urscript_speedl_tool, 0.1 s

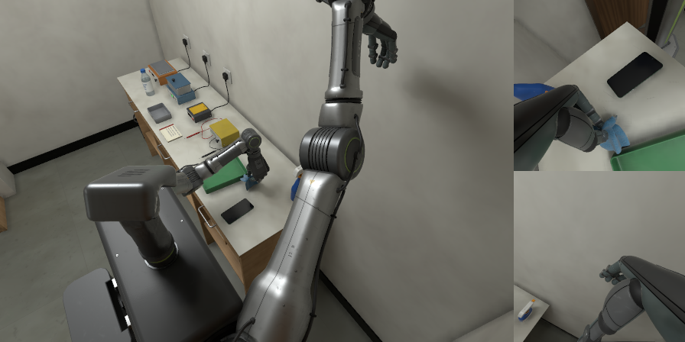R 258 411 732, 0 100 0, 83 0 56, 114, tips 18 -13 147, 25 124 148, 5 125 149, -15 125 145, -33 123 122. L -64 1113 954, -27 90 35, -53 -44 72, 0, tips 18 -43 148, 20 -62 150, 8 -52 87, -12 -48 77, -25 -47 69. Camera 2038, -2 74 67, 100 3 0

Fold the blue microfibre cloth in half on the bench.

speedl(in_tool([0.000, 0.000, 0.000, 0.00, 0.00, 0.00]), a=5) # right
rq_move(0) # right
set_thumb([0.000, 0.000, 0.000]) # right
set_index([0.000, 0.000, 0.000]) # right
set_middle([0.000, 0.000, 0.000]) # right
set_ring([0.000, 0.000, 0.000]) # right
set_little([0.000, 0.000, 0.000]) # right
speedl(in_tool([0.004, -0.017, -0.004, 0.00, 0.00, 0.00]), a=5) # left
rq_move(254) # left
set_thumb([0.000, 0.000, 0.000]) # left
set_index([0.000, 0.000, 0.000]) # left
set_middle([0.000, 0.000, 0.000]) # left
set_ring([0.000, 0.000, 0.000]) # left
set_little([0.000, 0.000, 0.000]) # left
